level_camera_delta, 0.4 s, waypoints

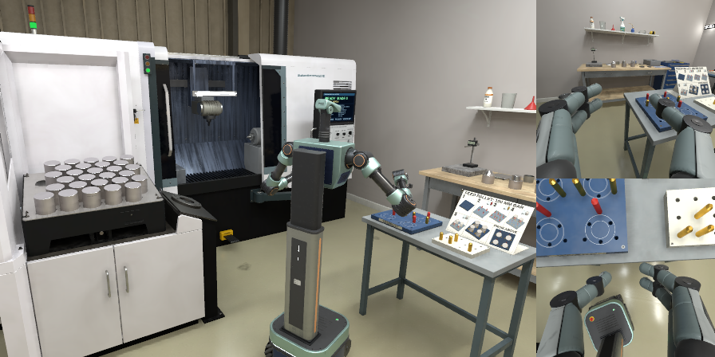R 880 722 2141, 36 91 21, 52 -1 -86, 38, tips 0 -28 146, 12 27 147, -12 27 147. L 489 598 2593, 97 0 25, 25 1 -97, 66, tips 0 42 145, 12 -41 147, -12 -41 147. Base. Camera 926, 0 25 97, 100 -2 0

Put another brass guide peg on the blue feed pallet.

R641539442501536499499t500500500i500500500m500500500 L500500499500500500501t500501500i500499500m500499500 B500500500
